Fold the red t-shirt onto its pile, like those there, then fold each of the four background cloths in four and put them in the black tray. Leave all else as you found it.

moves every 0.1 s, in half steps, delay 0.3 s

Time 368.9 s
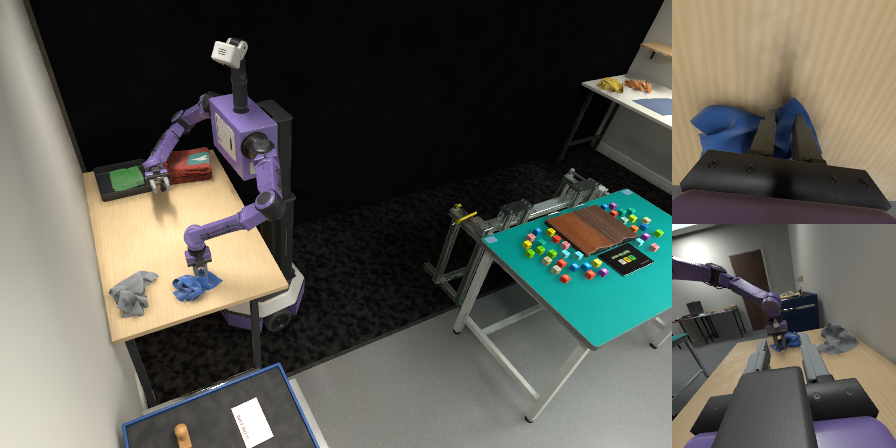C541 R341804633547491412412502453044e326794764 L391854560501600502592498540020e464759563

L500506500500500500495
hold
L500506500500500500496
hold
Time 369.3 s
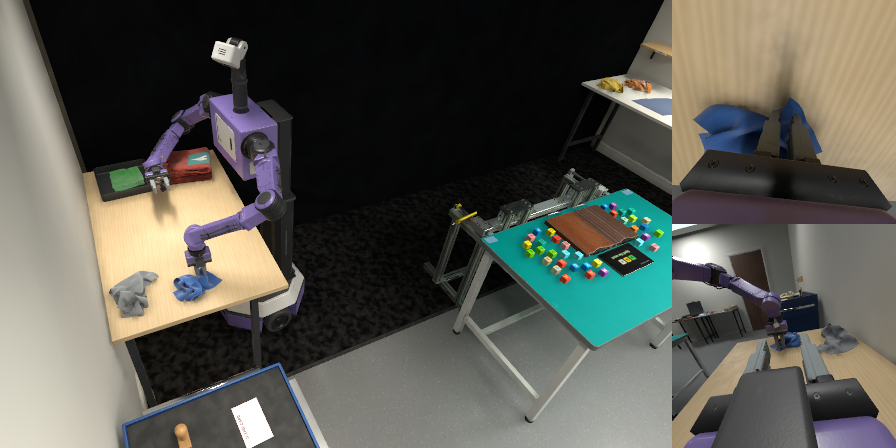C541 R341804633547491412412502453044e326794764 L391853560501600502592498540014e464759563

L500508500500500500496
L502508500500500500504
hold
hold
L500506500
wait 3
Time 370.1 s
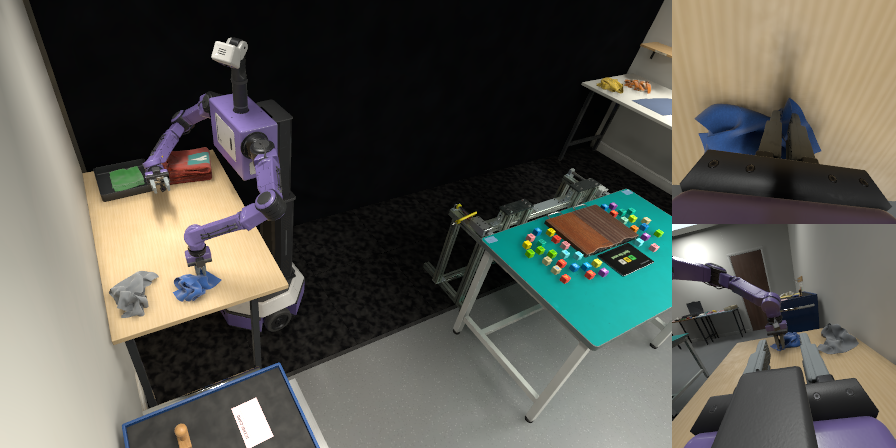C541 R341804633547491412412502453044e326794764 L391853560501600502592498540013e464759563

L500506500500500500490
hold
L500508500500500500494
L500508498500500500494
L500508498500500500494
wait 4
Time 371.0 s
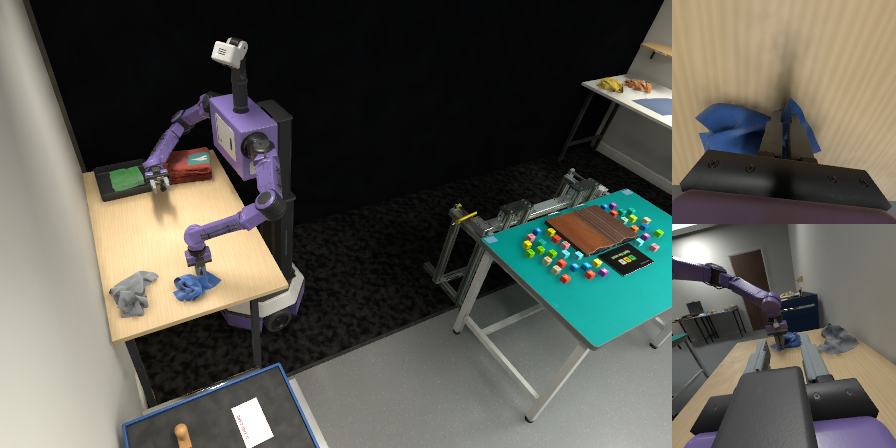C541 R341804633547491412412502453044e326794764 L391853560501600502592499540011e464759563

L500490500
L500472500
L498446500
L498430502
L498412502
L500400504
L498394506
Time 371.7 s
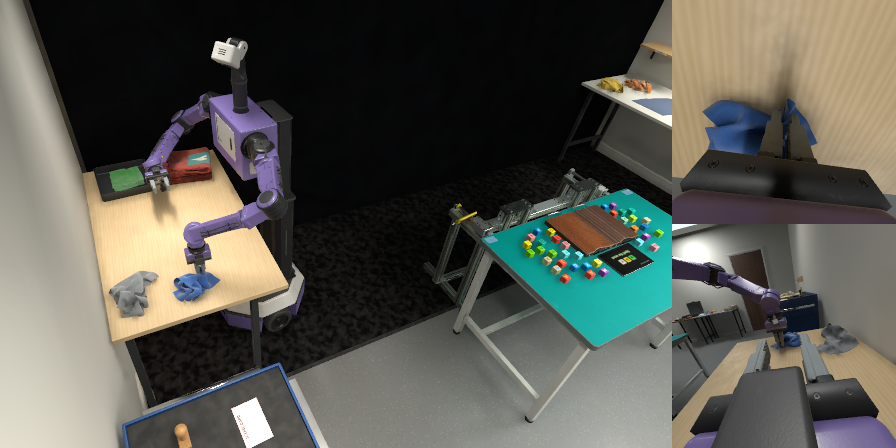C541 R341804632547491412412502453044e326794764 L391847560500600502592499540011e467756564

L496394508
L494394508
L492394508
L489392511500498498500
